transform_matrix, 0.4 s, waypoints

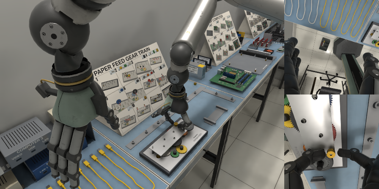R 452 -68 854, 0 0 -100, 97 -26 0, 21, tips 0 -20 129, 23 102 130, 0 18 131, -23 97 134. L 474 341 1120, 0 0 -100, 0 -100 0, 126, tips 0 76 145, 23 -74 147, 0 -74 147, -23 -74 147. Base. Camera 233 533 1426, 44 -71 -55, -87 -49 -5
right matrix: 0.262 0.965 -0.005 0.452 0.965 -0.262 0.000 -0.068 -0.001 -0.005 -1.000 0.854; gripper: 0.021; thumb: 0.000 -0.020 0.129; index: 0.023 0.102 0.130; middle: 0.000 0.018 0.131; ring: -0.023 0.097 0.134
left matrix: 1.000 0.000 -0.002 0.474 0.000 -1.000 -0.002 0.341 -0.002 0.002 -1.000 1.120; gripper: 0.126; thumb: 0.000 0.076 0.145; index: 0.023 -0.074 0.147; middle: 0.000 -0.074 0.147; ring: -0.023 -0.074 0.147
base: 0.000 0.000 0.000

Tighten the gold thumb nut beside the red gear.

right matrix: 0.263 0.965 -0.005 0.452 0.965 -0.263 0.000 -0.068 -0.001 -0.005 -1.000 0.854; gripper: 0.010; thumb: 0.000 -0.018 0.129; index: 0.023 0.103 0.129; middle: 0.000 0.010 0.131; ring: -0.023 0.103 0.129
left matrix: 1.000 0.000 -0.001 0.474 0.000 -1.000 -0.001 0.341 -0.001 0.001 -1.000 1.120
